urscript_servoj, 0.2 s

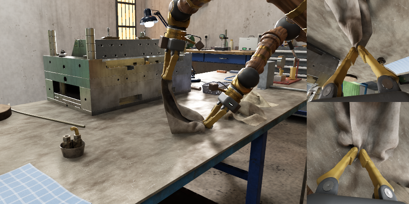R joints 113 -14 55 90 67 35 84, 456 195 18, 46 41 -79, 67 -74 0, 4. L joints 144 36 33 87 123 69 -95, 538 329 197, 20 7 -98, -84 53 -13, 2. Torso joints 243. Camera -13 969 315, 67 -70 -24, -72 -69 0
servoj([1.9803, -0.2517, 0.9669, 1.5757, 1.1712, 0.6194, 1.4626]) # right
rq_move(245) # right
servoj([2.5072, 0.6350, 0.5717, 1.5246, 2.1462, 1.1971, -1.6502]) # left
rq_move(251) # left
set_torso([0.243])

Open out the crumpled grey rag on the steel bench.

servoj([2.0431, -0.2004, 0.9806, 1.5829, 1.2979, 0.5661, 1.2731]) # right
rq_move(239) # right
servoj([2.4815, 0.5919, 0.5877, 1.4448, 2.1669, 1.2302, -1.6548]) # left
rq_move(255) # left
